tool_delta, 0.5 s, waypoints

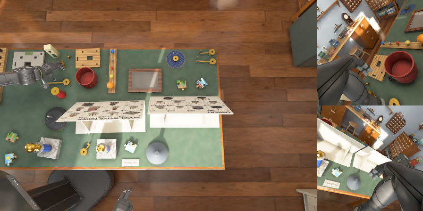R -146 918 -210, 0 100 0, 40 0 92, 72, tips 13 -4 105, 20 81 106, 6 82 105, -8 34 55, -18 33 50. L -544 1114 400, 0 100 -1, -49 -1 -87, 60, tips 13 -3 104, 20 -76 105, 5 -76 105, -9 -34 55, -18 -32 50. Base. Camera 2115, 0 98 20, 100 0 0

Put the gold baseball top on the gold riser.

R500501500500500500499t500500500i500500500m500499500r500500500l500500500 L377436601500500474501t500500500i500500500m500500500r500500500l500500500
